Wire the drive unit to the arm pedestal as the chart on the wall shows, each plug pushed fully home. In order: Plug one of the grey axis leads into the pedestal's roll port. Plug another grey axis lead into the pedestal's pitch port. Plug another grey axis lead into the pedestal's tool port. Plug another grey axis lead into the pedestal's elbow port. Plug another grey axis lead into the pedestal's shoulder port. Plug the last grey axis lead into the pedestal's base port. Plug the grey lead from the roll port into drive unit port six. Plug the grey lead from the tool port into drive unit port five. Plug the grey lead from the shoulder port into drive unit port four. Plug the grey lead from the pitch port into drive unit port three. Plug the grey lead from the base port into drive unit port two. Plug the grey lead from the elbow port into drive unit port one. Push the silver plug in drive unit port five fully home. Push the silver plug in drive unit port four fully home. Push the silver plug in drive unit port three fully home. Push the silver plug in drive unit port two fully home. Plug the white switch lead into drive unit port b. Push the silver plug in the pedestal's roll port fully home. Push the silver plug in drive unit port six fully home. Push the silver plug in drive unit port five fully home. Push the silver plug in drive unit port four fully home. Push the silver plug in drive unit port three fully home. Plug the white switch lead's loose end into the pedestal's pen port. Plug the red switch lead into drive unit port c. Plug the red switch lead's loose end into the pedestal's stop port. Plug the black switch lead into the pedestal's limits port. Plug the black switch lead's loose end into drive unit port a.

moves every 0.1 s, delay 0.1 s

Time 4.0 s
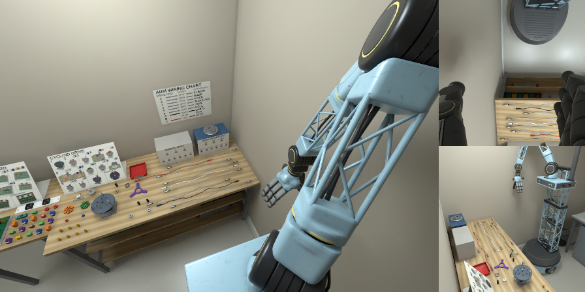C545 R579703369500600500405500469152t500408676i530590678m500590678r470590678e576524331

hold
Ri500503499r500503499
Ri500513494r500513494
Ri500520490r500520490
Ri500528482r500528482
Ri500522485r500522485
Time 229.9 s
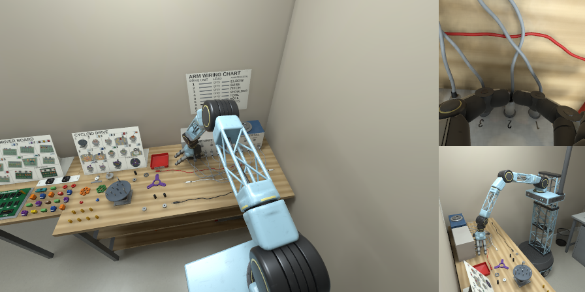C545 R454759471494598521402498481002t500485658i530625657m500511660r470625657e500604392

Rt500499500m500499499
Rt500503498i500498502m500493496r500498502
Ri500496504r500496504
Rt500504498i500494505r500495505
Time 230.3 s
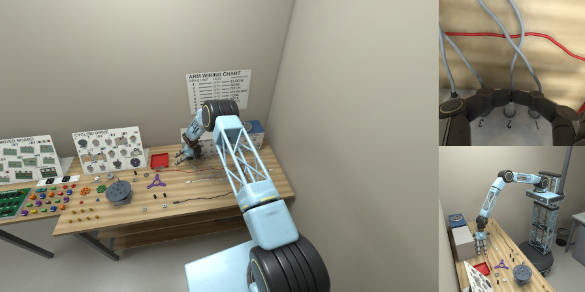C545 R454759471494598521402498481000t500486658i530624658m500509661r470624657e500604392

Ri500497503
R499498503r500499501
R499497505i500498501
R498495508i500499500
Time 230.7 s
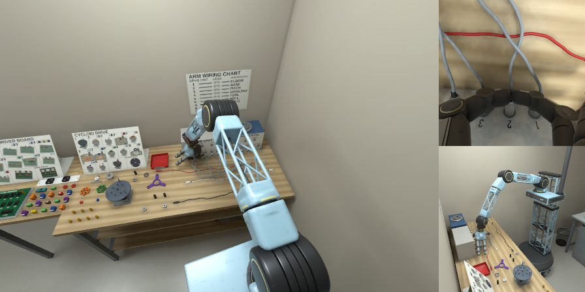C545 R453759472494598521402498481000t500486658i530620661m500509661r470620661e500604392

R498495509i500499500
R498496509i500499501m500493496r500499500
Rt500505497i500497502m500492496r500499501
Ri500497503m500491495r500499501
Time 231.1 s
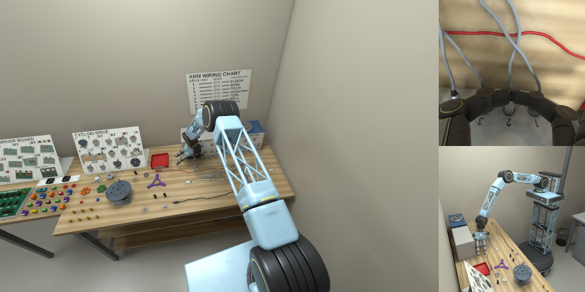C545 R453758472495598520402498481000t500486658i530618662m500509661r470620661e500605392

Rt500506497i500497503r500496503
Ri500498502m500490494r500498502
R499498506t500504497i500499500m500493495r500499500
R500500501t500499499i500504496m500501498r500505496
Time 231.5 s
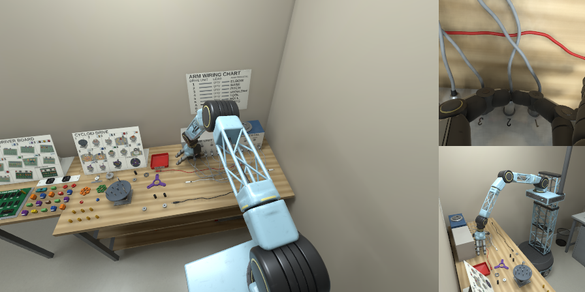C545 R453758472495598520402498481000t500486658i530616665m500509661r470617664e500605392

R500501500t500494499i500509492m500508499r500507494
Rt500493500i500510492m500509500
Rt500493501m500509501
Rm500506501r500502498
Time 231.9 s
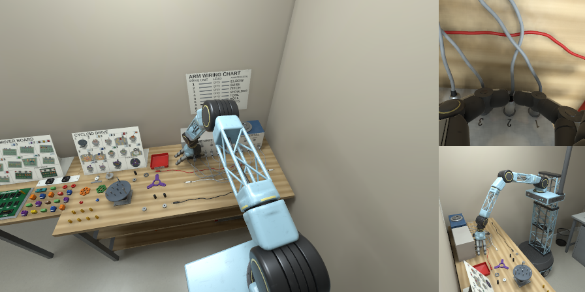C545 R453758472494598521402498481011t500482657i530623658m500515660r470623658e500604392

Rm500504500
Rt500498500
R500497499
R501492497m500499500
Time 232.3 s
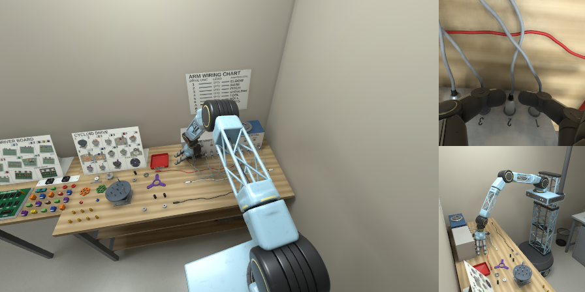C545 R453758472494598521402498481018t500479657i530625656m500520660r470623659e500604392

R501485492
R503479486t500501500m500498500
R503482476
R505491465
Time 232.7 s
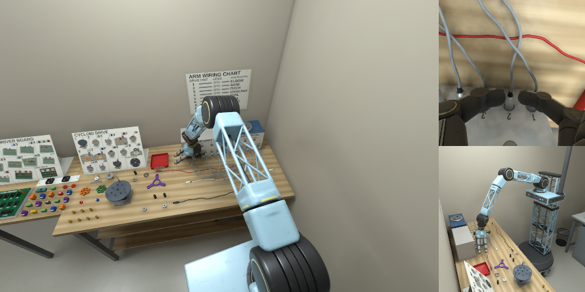C546 R454753469494597521402498481018t500478658i530625656m500519660r470623659e500598390

R505499461500497500500
R504500463499494499500
R504500472499489499500
R503500481498484499500
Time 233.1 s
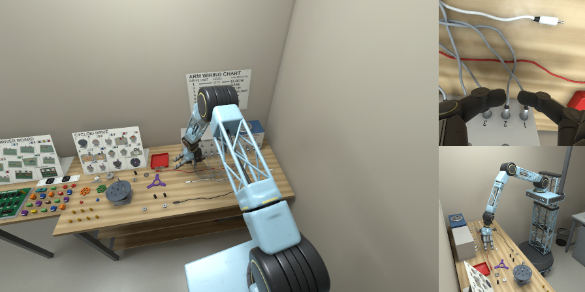C545 R456751455493597521403498477016t500479657i530625656m500519660r470623659e498587386

R502500487498482499500
R501500488498481498500
R500500488498481499500
R500500488498481499500
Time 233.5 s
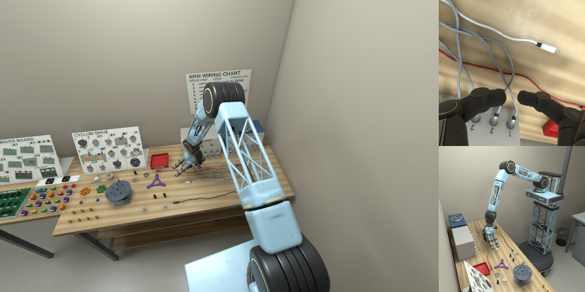C546 R456751448491598518411500454016t500479657i530625656m500518660r470623659e503585387

R501500488498482499500
R500500488498481499500
R499500488498481499500
R499500488498481499500
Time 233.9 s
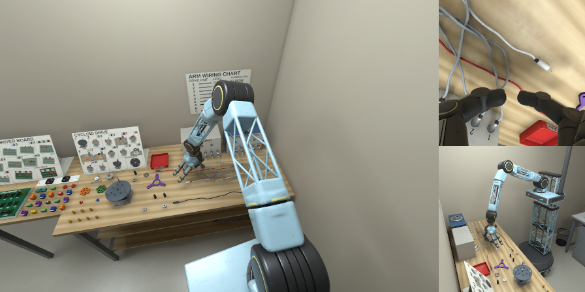C545 R456751443488599512426500432016t500479657i530625656m500518660r470623659e512586389

R498500488498482499500
R498500488498482499500
R497501488498481499500
R498503489499481499500
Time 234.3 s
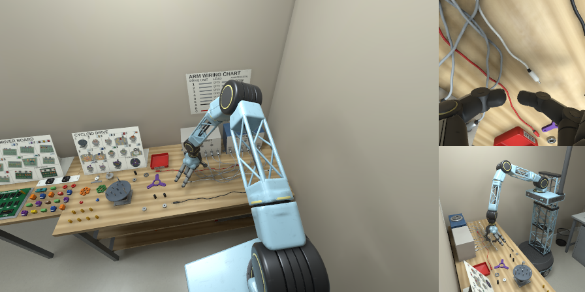C545 R455751437488599506450499414016t500479657i530625656m500518660r470623659e520588392

R498505489499482499500
R498507490498482499500
R498508492498481499500
R499510494498481499500
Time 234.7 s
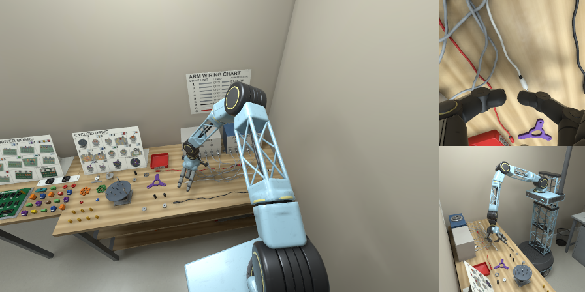C545 R454753433488599501474498403016t500479657i530625656m500518660r470623659e524593394

R499511495498482499500
R499512495498482499500
R500512496499482499500
R500512496499482499500
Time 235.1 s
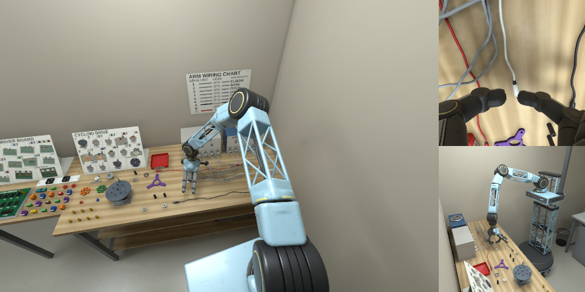C545 R454757431490599496497496400016t500479657i530625656m500518660r470623659e526599396

R500513496499487499500
R500516496
R499512496500499500500
R500506498
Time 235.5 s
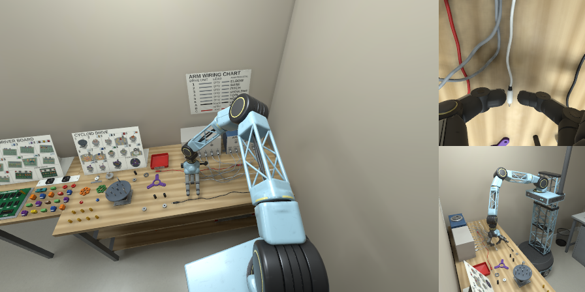C546 R454763429492599493516494401016t500479657i530625656m500518660r470623659e527606398

hold
hold
hold
R499508501
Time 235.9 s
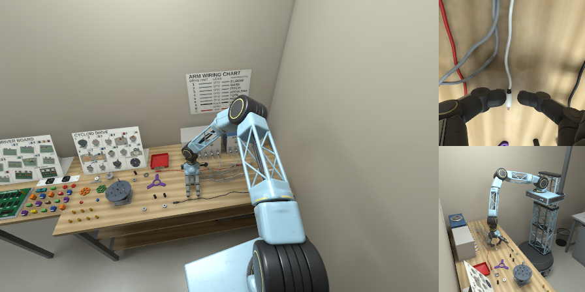C545 R454764428492599493516495401016t500479657i530625656m500518660r470623659e526606398

R498515502
R496518501
R495513500
R496507499
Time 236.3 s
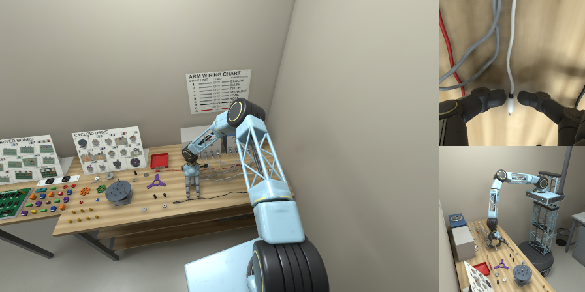C546 R453770429492599493516494401016t500479657i530625656m500518660r470623659e524612398

hold
hold
hold
Rt500502500m500497500r500502498
Rt500504500m500495500
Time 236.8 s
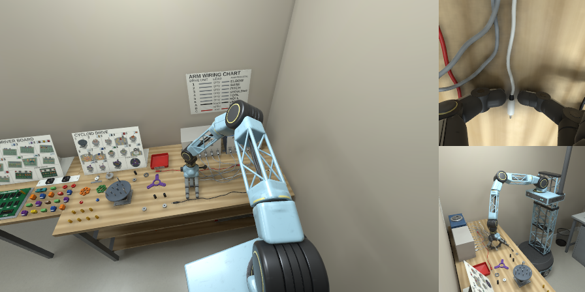C545 R452771429492599493516495401015t500480657i530625656m500518660r470623659e524612398

hold
Rt500504500m500495500
Rt500504500m500495500
Rm500495500
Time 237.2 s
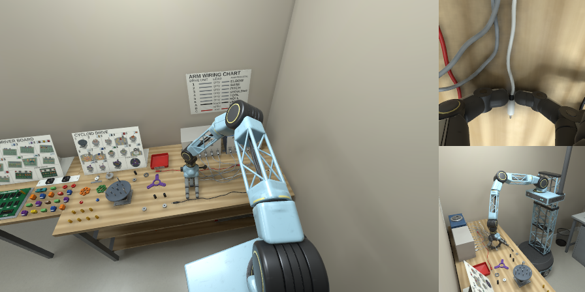C545 R452771429492599493516495401006t500483658i530625656m500513660r470622659e524612398

Rt500504500m500495500
Rt500504500m500495500
Rt500502498i500499501m500495497r500502498
Rt500503498i500496504m500494497r500500499
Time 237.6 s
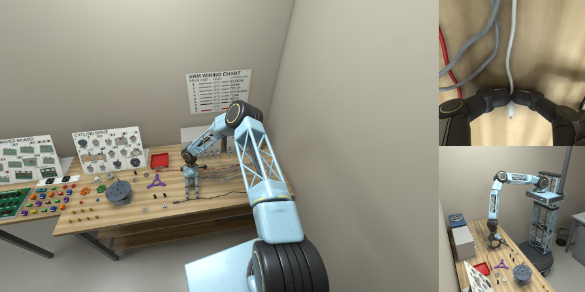C545 R452771429492599493516495401000t500486658i530625656m500510661r470622659e524612398

Ri500495505r500499500
Rm500494497
Ri500498501r500502498
hold
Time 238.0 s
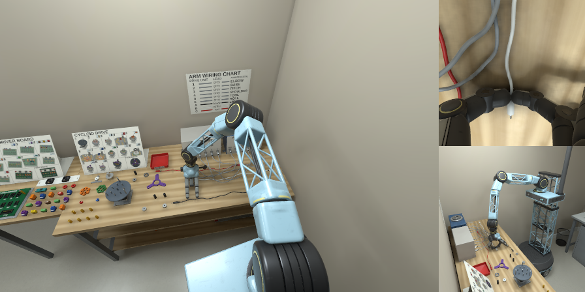C545 R452771429492599493516495401000t500486658i530619662m500509660r470616664e524612398

hold
hold
R500499500
R500497500
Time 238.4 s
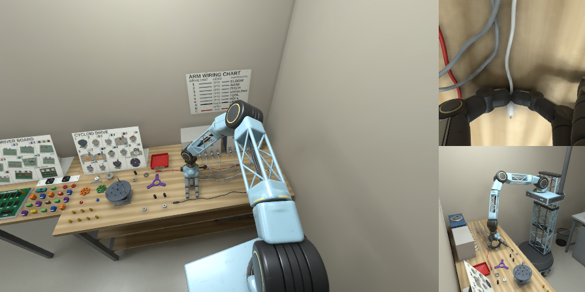C545 R452771429492599493516495401000t500486658i530615665m500509660r470616664e524612398

R500494500
R500490500
R500487500
R500484500
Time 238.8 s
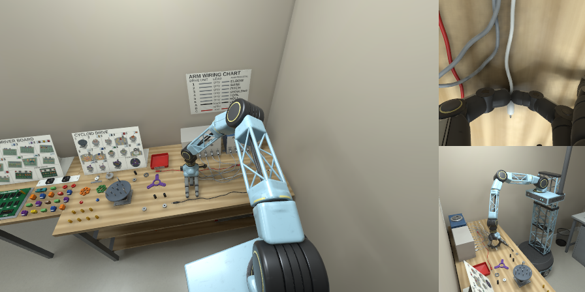C545 R452768429492599493515495401000t500486658i530615665m500509660r470616664e524610398

R500487499
hold
R500498500
hold
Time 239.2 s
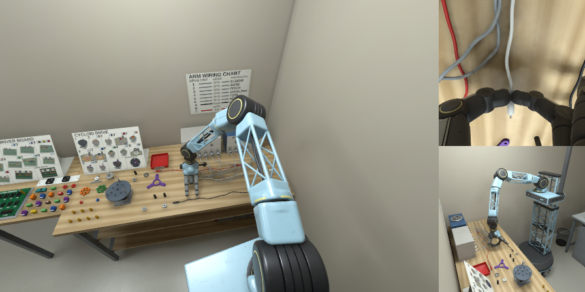C545 R452764429492599493515495401000t500486658i530615665m500509660r470616664e525606398

hold
R497491490
R494482480
R493475466
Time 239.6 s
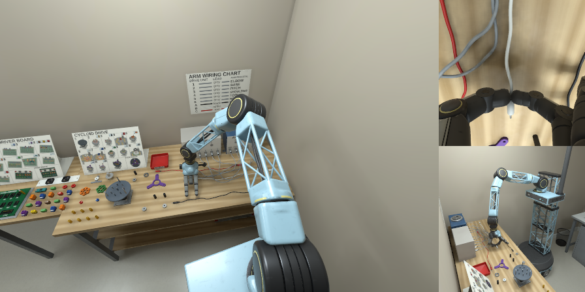C546 R451760425492599493515495401000t500486658i530615665m500509660r470616664e524602396

R495475456e492463489
R497476449e490460486
R499477447e487461484
R498478445e483462482
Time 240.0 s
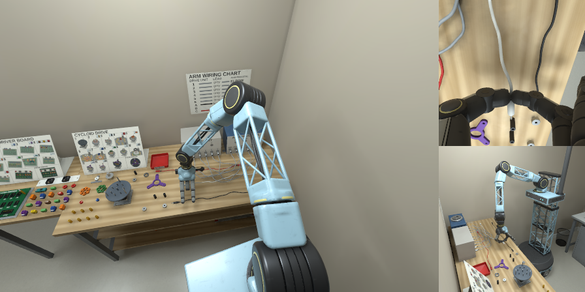C545 R450751409492599494515495401000t500486658i530615665m500509660r470616664e521590393

R497479445e480464481
R496480445e477466479
R495480445e475467477
R493479445e473468474
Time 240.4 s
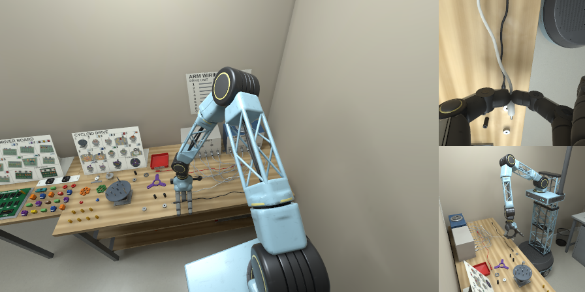C545 R448742384492599494515495401000t500486658i530615665m500509660r470616664e509570382

R490477447e473469472
R486475450e475471471
R482473452e479472471
R478471454e483474472
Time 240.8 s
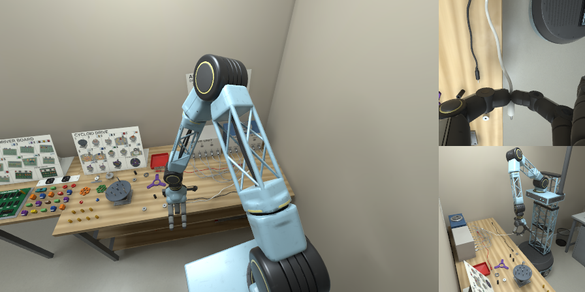C545 R443732363492599494515495401000t500486658i530615665m500509660r470616664e498557369

R476470456e486477474
R476470460e490479477
R477472464e493482479
R480476470e495486483
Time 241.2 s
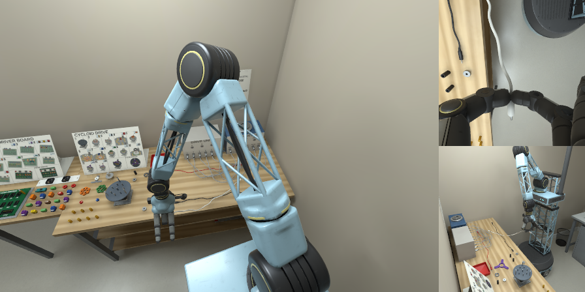C545 R433720347492599494515495401000t500486658i530615665m500509660r470616664e493547358

R484480478e499489488
R494481497500502500500e512492498
R503479516500504500500e525492505
R510474532500510500500e535488505
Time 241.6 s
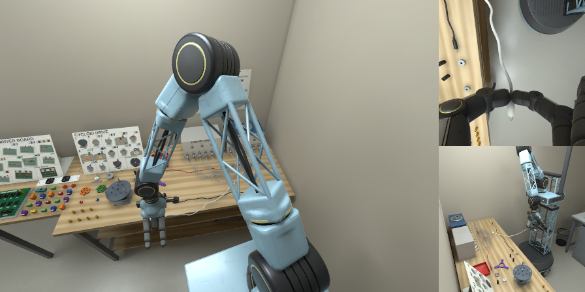C545 R429712343492600494514495401000t500486658i530615665m500509660r470616664e494544354

R512470538500515500500
R512469540500519500500
R512470540500520500500
R514473543500520500500
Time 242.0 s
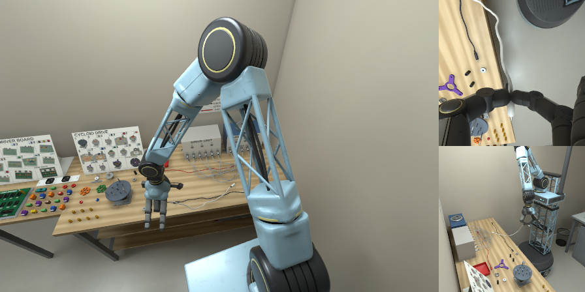C545 R434700358491600496492495400000t500486658i530615665m500509660r470616664e507538355

R515477545500519500500
R517485546501519500500
R518492548501519500500
R519501548501519500500
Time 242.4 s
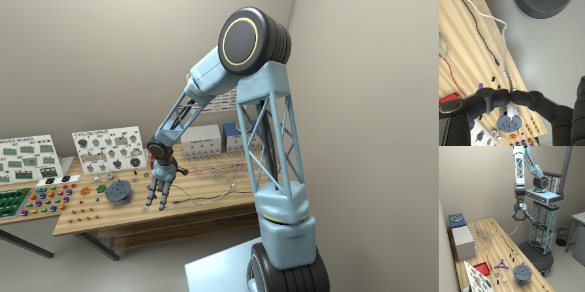C545 R441692379490599500462496408000t500486658i530615665m500509660r470616664e519534354

R520509548501520500500
R520516546501520501500
R520519544501519500500
R521522543501519500500
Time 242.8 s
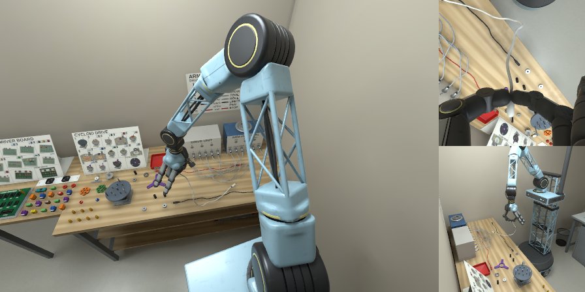C545 R449697398490599503438496422000t500486658i530615665m500509660r470616664e521538359

R520526541501519500500
R520529539502520500500
R519530538502520500500
R518530538502519500500
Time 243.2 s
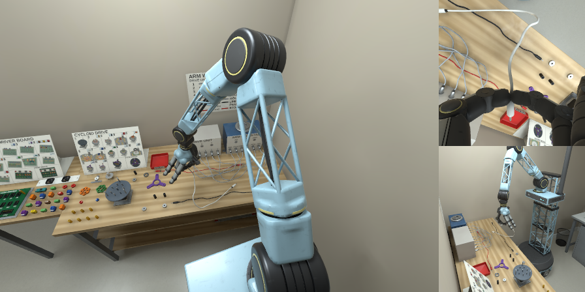C545 R457708414491599506419496442000t500486658i530615665m500509660r470616664e519546367

R519530538501519500500
R519531538501519500500
R518531538502519501500
R517531539502519500500
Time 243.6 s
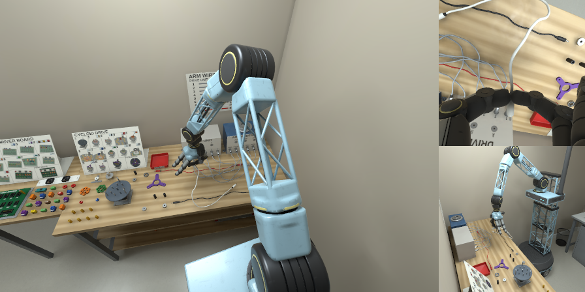C545 R465721430493599509406496466000t500486658i530615665m500509660r470616664e516557375

R517530540502518500500
R515531541501513500500
R514530542
R509528544
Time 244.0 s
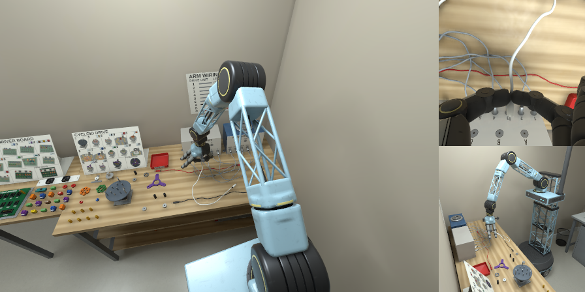C545 R471732445495599511401497483000t500486658i530615665m500509660r470616664e515567381

R504524545
R498517541
R495510536
R495504528
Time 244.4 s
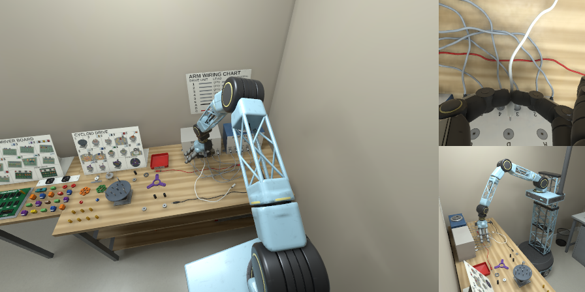C546 R472741463495599511401497483000t500486658i530615665m500509660r470616664e519586391

R497501520
R498500510
hold
hold
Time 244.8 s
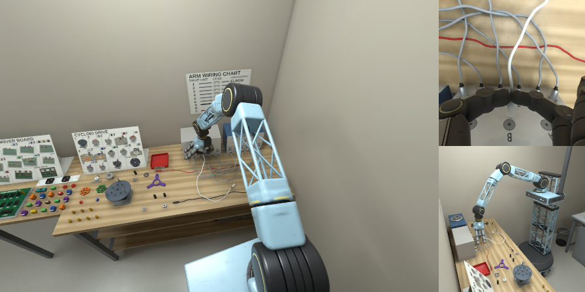C545 R471742469495599511401497483000t500486658i530615665m500509660r470616664e518590392

R500499500
hold
R501499503498501500500
R501498507494501500500
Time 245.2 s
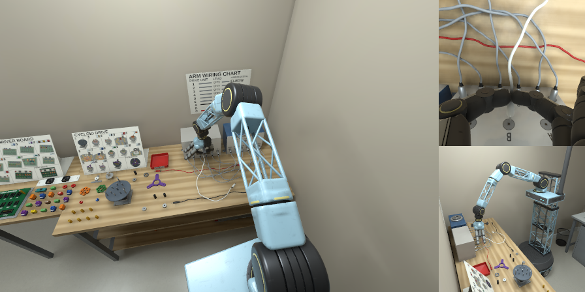C545 R471742469495599511401497483000t500486658i530615665m500509660r470616664e518589392

R501498509493500500500
R500499507
R499499505
R498499505
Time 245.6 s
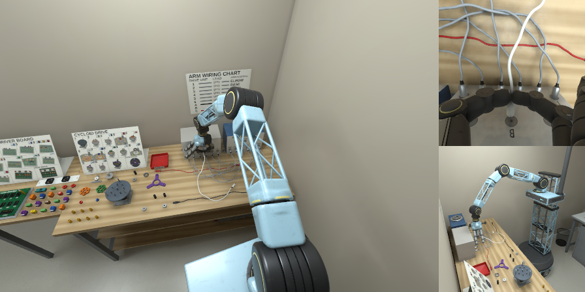C546 R471741471495600504401496484000t500486658i530615665m500509660r470616664e521595394

R499500506
R499501506
R499500505
hold
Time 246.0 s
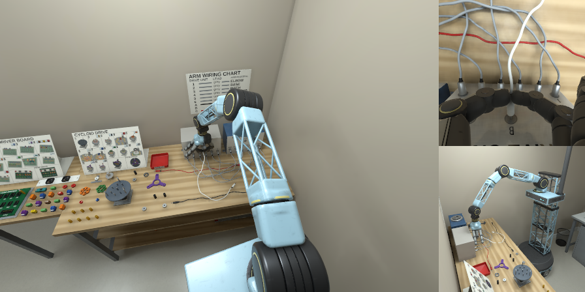C545 R471741473495600504401496484000t500486658i530615665m500508660r470616664e520596395

R500498504500500500500
Rt500505498i500504496m500493496r500503497
hold
Rt500505497i500504497m500492495r500503498
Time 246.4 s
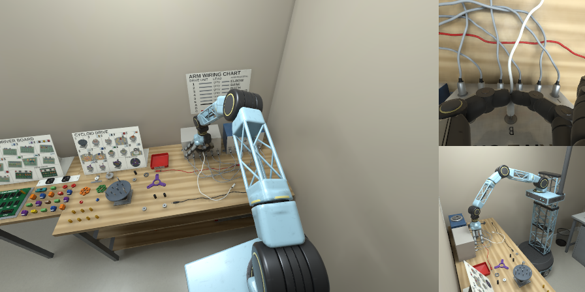C545 R471742473495600504401496484000t500486658i530615665m500508660r470615665e520597395

R500498503501499500500
R499498503503497500500t500506496i500504497m500490494r500504497
R499497503505494501500
R499496503506492501500t500507496i500499500m500488493r500501499
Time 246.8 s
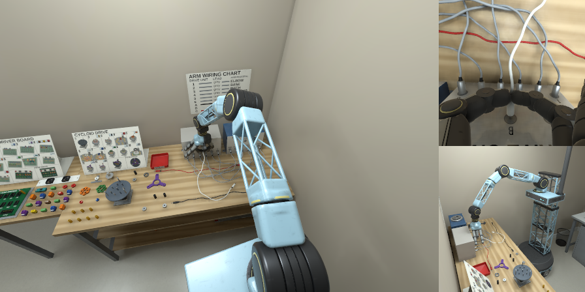C545 R471742473495600506402496481000t500486658i530618663m500508660r470617664e520596395

R500497503506493501500
R499498502t500508495i500499501m500487492r500499501
R499497502502498500500t500509495i500494504m500486492r500497502
hold
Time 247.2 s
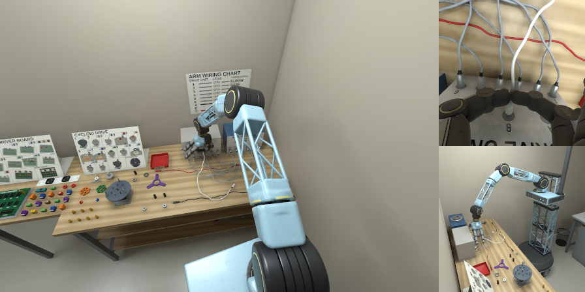C545 R471741474494599511404497474000t500486658i530617663m500508660r470617663e521593394

Rt500510494i500497502m500485491
Rt500511493i500496502m500484490r500497502
Rt500512493i500496502m500483489r500495503
hold
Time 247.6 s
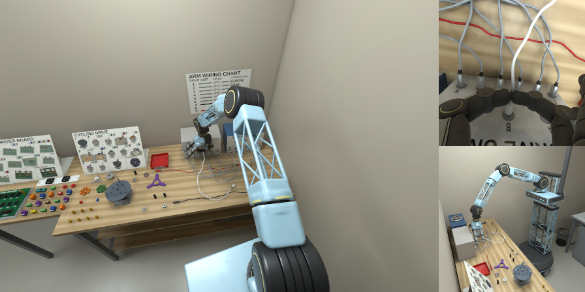C545 R471741474494599511404497473000t500486659i530610668m500508660r470613666e521593394

R500499502t500509494i500501499m500487491r500499500
R500500501t500503497i500510494m500496496r500508494
R500501500t500498499i500516489m500505499r500513490
R499503500t500497499i500514489m500507500r500513490
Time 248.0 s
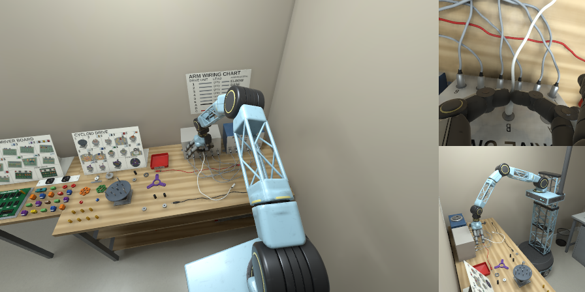C545 R471741474494599511404497473000t500486658i530617664m500509660r470616664e521593394

R499505500500499501500m500507500
R499506499t500497500
Ri500505496m500501500
Rt500499500i500505496
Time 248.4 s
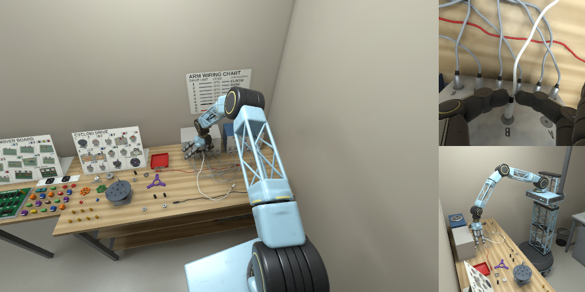C546 R470743473493599511404496472009t500483658i530620661m500515660r470624657e521594394

R500500500
Rt500501500i500503497
hold
Rt500503500m500498500
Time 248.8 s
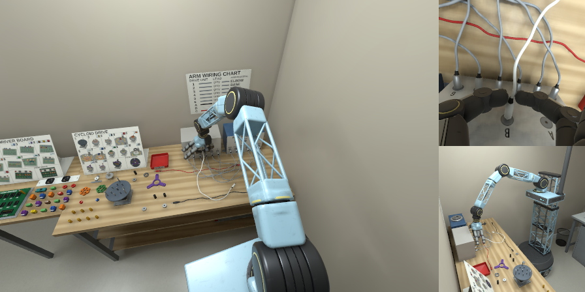C546 R470743474493599511404496472009t500483658i530624657m500515660r470624657e521595394

Rt500505500m500495500
R499500500
Rt500499500m500495500
Rt500501499m500496498
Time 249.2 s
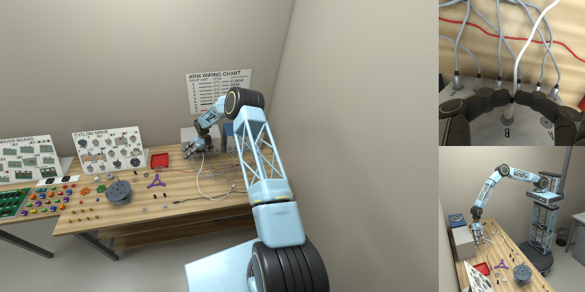C545 R470743474493599511404496472004t500486658i530625657m500513661r470624657e521595394

Rt500508495i500495504m500486492r500496504
Rt500516490i500493506m500477484r500493506
Rt500518489i500493506m500473481
Ri500492506r500492506
